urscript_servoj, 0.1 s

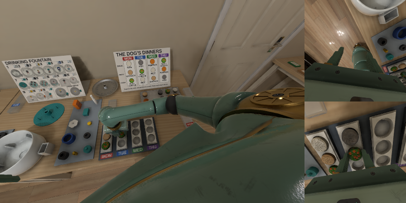R joints 46 10 -76 87 81 -111 131, 366 3 45, -1 0 -100, -39 -92 0, 39. L joints 103 81 -125 112 -121 79 -146, 349 432 160, 0 0 -100, 40 -91 0, 69. Torso joints 459. Base. Camera 94 -39 638, 50 -32 -80, -54 -84 0
servoj([0.8060, 0.1659, -1.3239, 1.5253, 1.4109, -1.9371, 2.2789]) # right
rq_move(164) # right
servoj([1.7986, 1.4192, -2.1793, 1.9557, -2.1042, 1.3720, -2.5561]) # left
rq_move(95) # left
set_torso([0.459])
set_base([0.000, 0.000, 0.0000])

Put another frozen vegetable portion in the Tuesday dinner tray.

servoj([0.7991, 0.1616, -1.3253, 1.5128, 1.3972, -1.9243, 2.2762]) # right
rq_move(136) # right
